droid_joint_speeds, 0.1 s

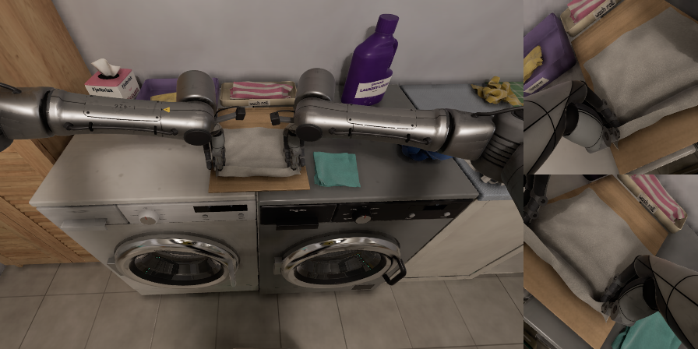R joints 68 43 -71 108 64 -81 67, 615 -88 39, -38 -7 -92, 91 17 -39, 0, tips 18 47 133, 24 60 136, 6 58 134, -11 54 132. L joints 76 50 -84 112 68 -75 89, 610 117 39, -38 -5 -92, -92 -12 39, 0, tips 18 -47 132, 24 -60 135, 6 -57 134, -11 -55 131. Torso joints 704. Base. Head 0 49. Camera 135 0 550, 66 0 -76, 0 -100 0

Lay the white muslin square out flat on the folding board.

[0.00, -0.04, -0.02, -0.04, 0.02, -0.05, 0.03, 1.00, 0.000, 0.000, 0.000, 0.000, 0.000, 0.000, 0.000, 0.000, 0.000, 0.000, 0.000, 0.000, -0.03, -0.01, 0.01, -0.06, 0.05, 0.05, -0.06, 1.00, 0.000, 0.000, 0.000, 0.000, 0.000, 0.000, 0.000, 0.000, 0.000, 0.000, 0.000, 0.000, 0.000, 0.000, 0.000, 0.00, 0.00, 0.00]
